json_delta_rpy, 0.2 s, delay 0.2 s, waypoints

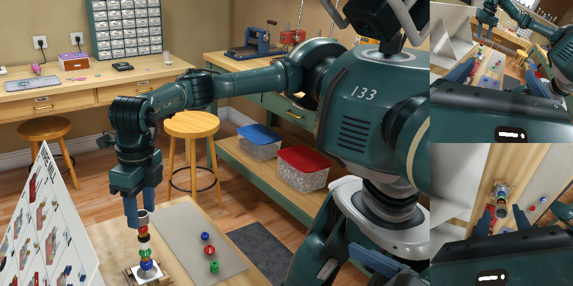R 536 -11 163, 0 0 -100, -65 -76 0, 47. L 338 314 246, 24 -96 -17, -95 -27 17, 110. Base. Camera 597 636 630, -28 -85 -44, -95 31 0

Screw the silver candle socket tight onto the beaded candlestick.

{"right": {"position": {"x": -25.0, "y": -10.9, "z": 62.8}, "rotation": {"roll": 0.0, "pitch": 0.0, "yaw": 0.1}, "grip": 0.51}, "left": {"position": {"x": -0.1, "y": 0.0, "z": 0.0}}, "base": {"forward": -0.3, "left": -0.2, "turn_left": 0.0}}
